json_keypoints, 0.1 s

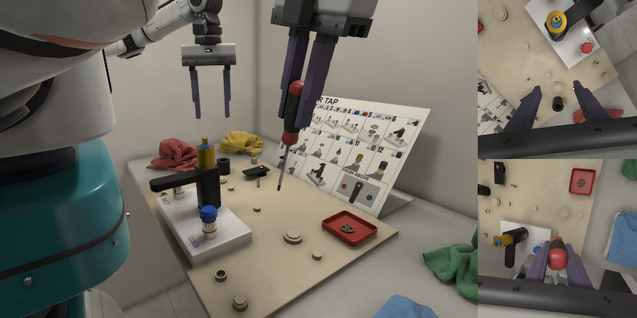R 395 -112 303, 0 21 -98, 0 -98 -21, 29. L 406 203 255, 0 0 -100, -89 47 -1, 64. Base. Camera 117 -397 382, 49 79 -36, 85 -53 -2
{"right": {"points": [395.6, -137.0, 419.8, 395.3, -87.8, 307.7, 395.4, -135.3, 297.4]}, "left": {"points": [405.4, 203.7, 375.1, 368.6, 222.8, 254.8, 443.2, 183.6, 255.3]}, "base": [0.0, 0.0, 0.000]}

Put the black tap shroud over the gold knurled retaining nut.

{"right": {"points": [395.5, -137.0, 420.1, 395.2, -101.6, 305.0, 395.2, -121.5, 300.7]}, "left": {"points": [415.9, 218.5, 371.5, 376.5, 231.9, 251.3, 456.1, 204.5, 251.7]}, "base": [-0.2, 0.1, 0.000]}
